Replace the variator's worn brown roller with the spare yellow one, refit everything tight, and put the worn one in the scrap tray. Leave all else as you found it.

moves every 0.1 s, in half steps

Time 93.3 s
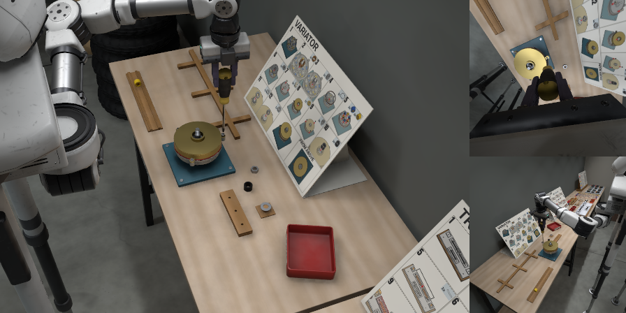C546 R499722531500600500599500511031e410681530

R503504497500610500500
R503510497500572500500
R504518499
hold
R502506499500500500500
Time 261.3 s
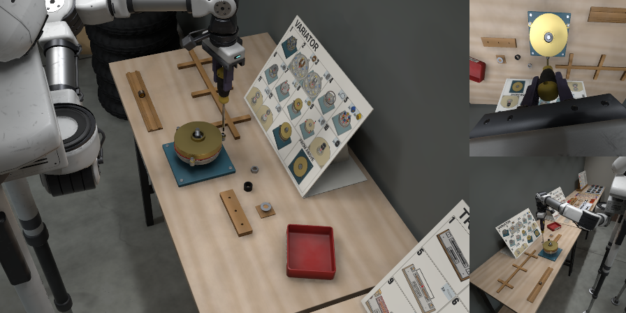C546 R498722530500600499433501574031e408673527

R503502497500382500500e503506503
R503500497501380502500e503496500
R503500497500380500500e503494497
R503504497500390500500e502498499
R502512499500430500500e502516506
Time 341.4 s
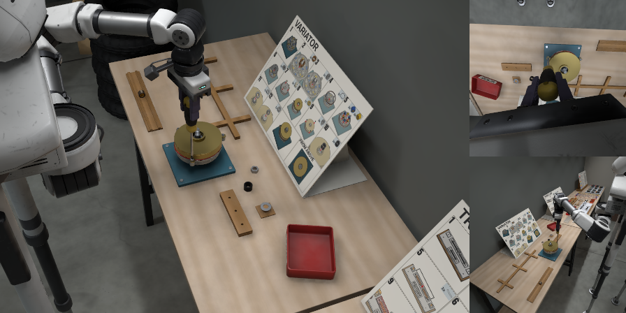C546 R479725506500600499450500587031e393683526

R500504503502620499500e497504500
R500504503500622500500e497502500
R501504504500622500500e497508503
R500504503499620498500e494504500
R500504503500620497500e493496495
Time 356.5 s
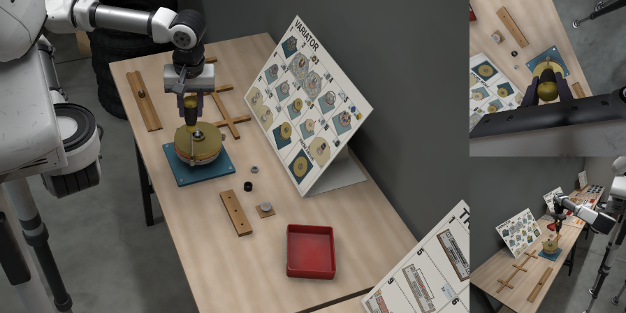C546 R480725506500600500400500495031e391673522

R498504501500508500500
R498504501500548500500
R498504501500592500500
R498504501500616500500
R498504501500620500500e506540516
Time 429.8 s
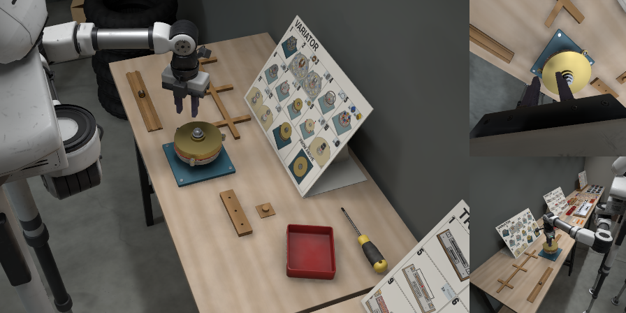C546 R474751537500600500597500475032e384696525

R439526585500398500500
R438528581500398500500e467516483
R440528581500400500500e471514485
R442530582500400500500e480510489
R442528582501398502500e484508490
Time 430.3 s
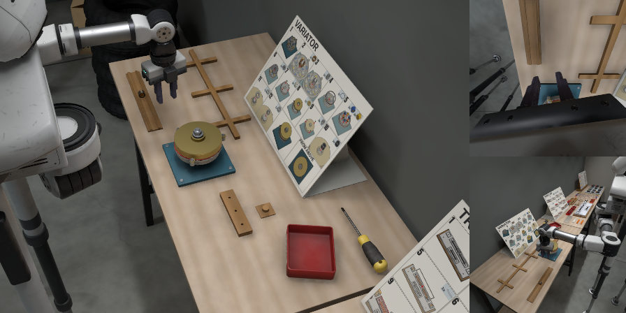C546 R458758559500600499577500563032e376699520

R442526580501400502500e490512495
R442526577500402500500
R444526573502404499500
R449524566503414500500
R455520558501426502500
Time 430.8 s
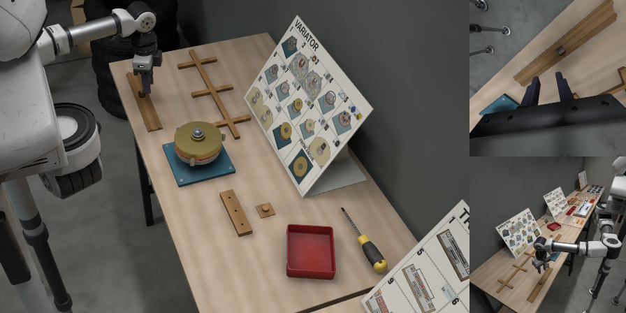C546 R442765579500600499500501600032e374702520

R465516549500440500500
R475512538500456500500
R486512523501474502500
R494514511501486502500
hold
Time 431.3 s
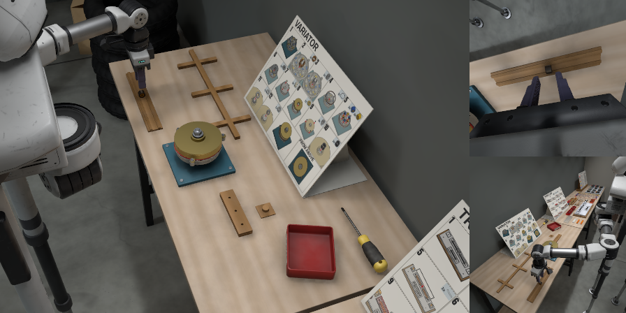C546 R436769588500600499464501593032e376704521

hold
R501500502
hold
R500502500
R497514500
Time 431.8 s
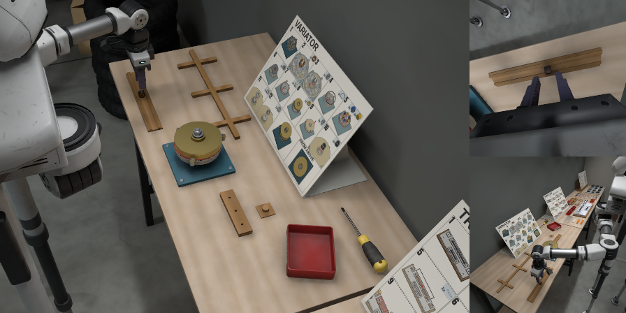C546 R436770588500600500464500593032e376704521

R498530501
R500540503
R503542500
R502532499
R500518500
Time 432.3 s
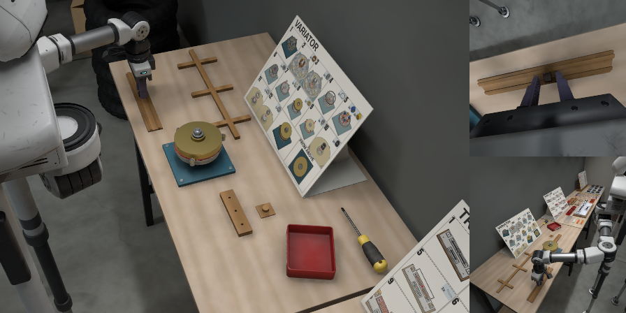C546 R436779588500600499464500593032e377708521

R500506500
hold
hold
hold
R500500500500500500468
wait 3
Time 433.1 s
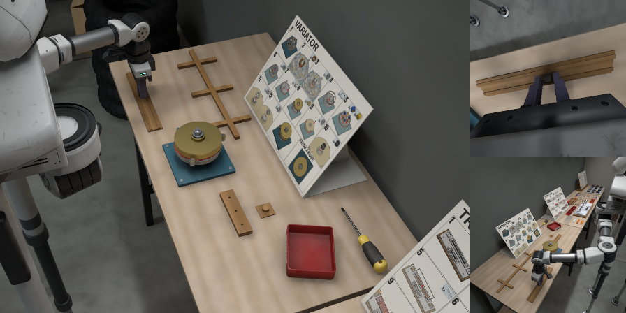C546 R436779588500600500464500593016e377709521

hold
hold
R498492501
R498476501
R502458499
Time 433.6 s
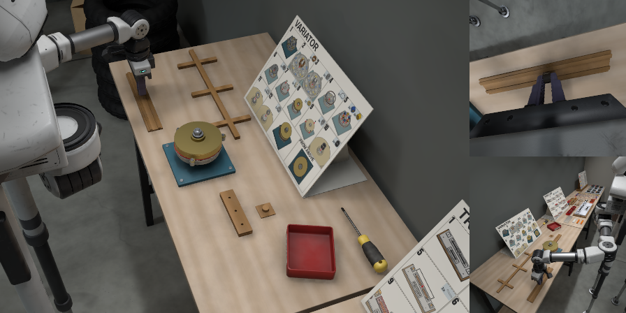C546 R436776588500600500464500593014e377708521

R506442492
R517440477
R533450456
R554462434
R569464421
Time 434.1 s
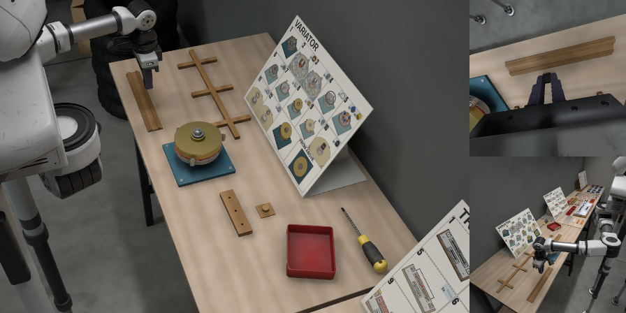C546 R445763577500600500464500593014e375700520

R576464413e510486505
R573464407
R573464407
R576462410
R578464413
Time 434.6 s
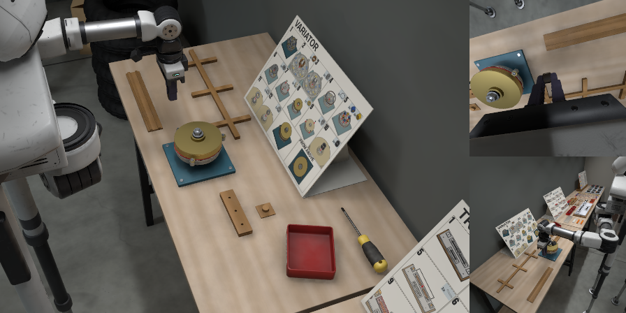C546 R465753553500600500464500593014e379694522

R577468415
R576472413
R579478408
R579488405
R576496405
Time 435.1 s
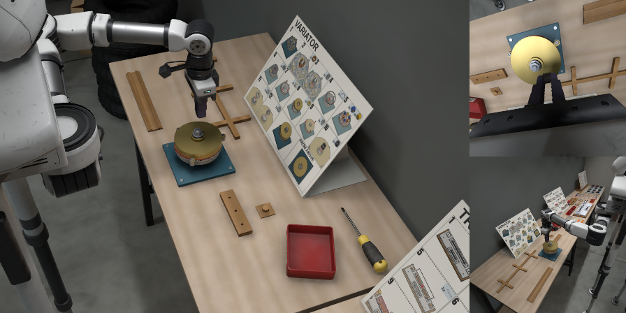C546 R486747529499600500464500593014e394688528

R573504407
R575512409
R576518410
R577520412
R577522412e601510510
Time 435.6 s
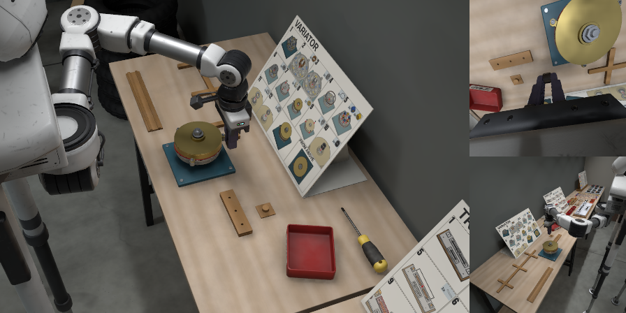C546 R506751505499600500464500593014e418687533

R576524410
R575526409
R575524409
R576522408
R576522408
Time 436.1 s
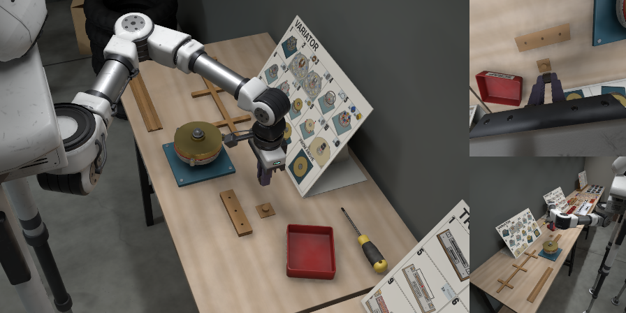C546 R526758481499600500464500593014e448689530

R576524408
R575524406
R570522407
R566520414e590524448
R558516426e574520451
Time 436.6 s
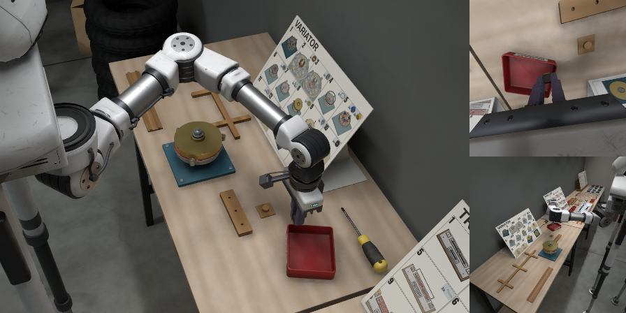C546 R545764457499600500464500593014e476693518

R547514444
R531512463
R516514478
R506510489
hold
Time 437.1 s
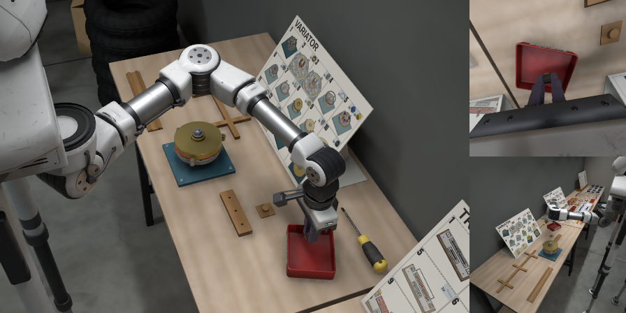C546 R551767450500600500464500593014e485696511

R500500500
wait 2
R498510501
R496522501
R496536501
R498544501
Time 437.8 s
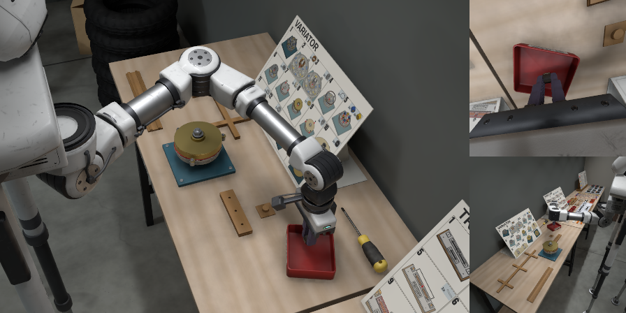C546 R550771450500600500464500593014e485698511

R500544500
R500538500
R498526501
R498514501
hold
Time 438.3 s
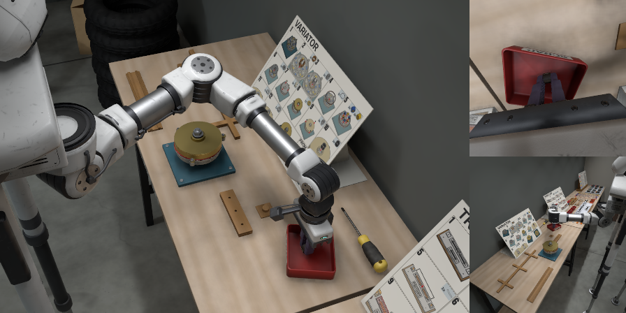C546 R550779450500600500464500593014e486702511

hold
hold
R500500500500500500532
hold
hold
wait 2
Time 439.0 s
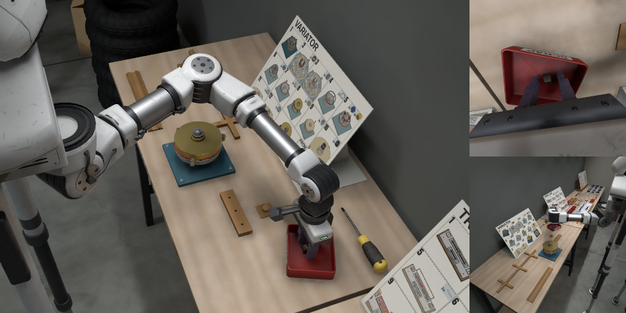C546 R550780450500600500464500593044e486702511

hold
R499492498
R499478498
R496456498
R492430499
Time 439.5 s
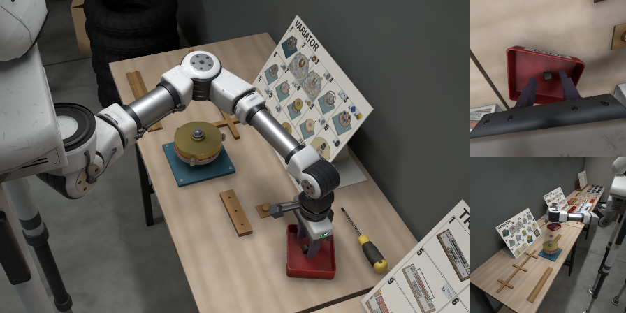C546 R549775450500600500464500593046e485700511

R481416493
R463418482
R451432477
R447448482
R457464487
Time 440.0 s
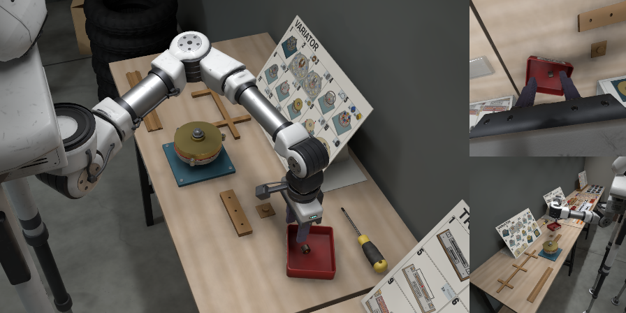C546 R540756446500600500464500593046e480688514

R471478491
R483488493
hold
hold
hold
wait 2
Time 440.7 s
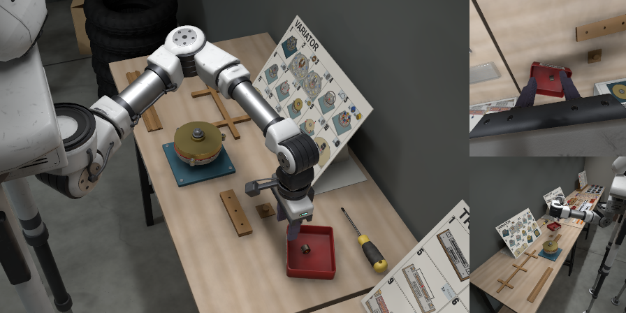C546 R535753444500600500464500593046e479686514

R502500499
hold
hold
hold
hold
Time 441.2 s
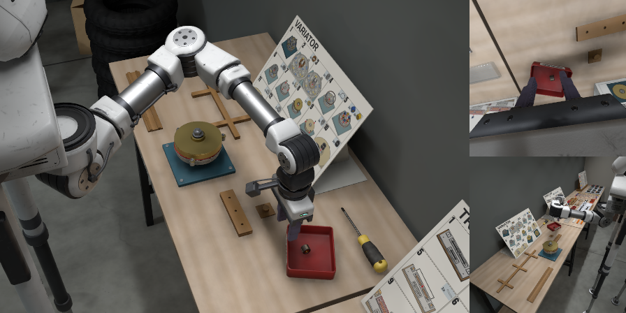C546 R536753444500600500464500593046e479686514

hold
hold
hold
hold
hold
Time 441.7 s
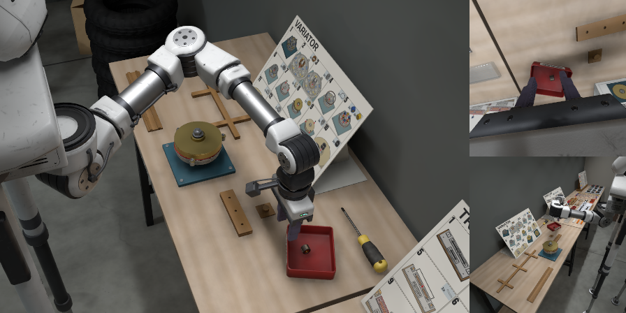C546 R536753444500600500464500593046e479686514

done
